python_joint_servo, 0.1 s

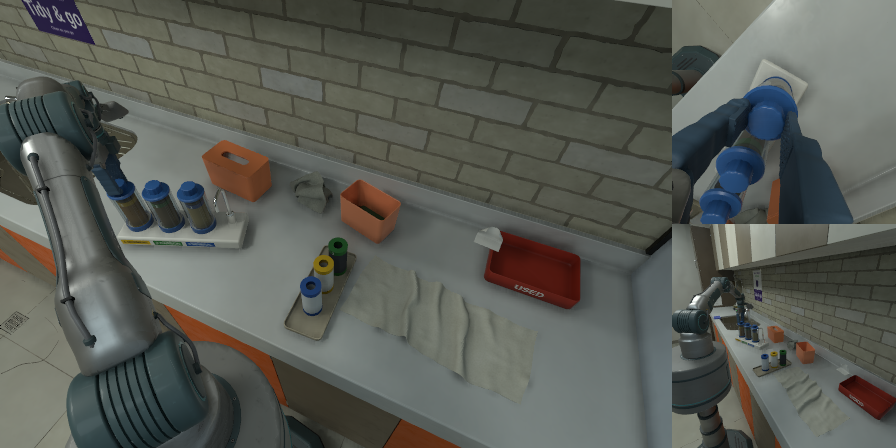R joints -62 61 54 0 65 111, 369 651 205, 0 0 -100, 75 66 0, 40. Torso joints 391. Base. Camera 49 -263 901, 56 33 -76, 53 -85 1
arm.servo_j([-1.091, 1.064, 0.945, -0.001, 1.134, 1.944])
arm.gripper.move(0.040)
torso.move(0.391)
base.move(0.000, 0.000, 0.000)

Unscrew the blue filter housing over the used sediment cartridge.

arm.servo_j([-1.094, 1.061, 0.952, -0.004, 1.122, 1.764])
arm.gripper.move(0.031)
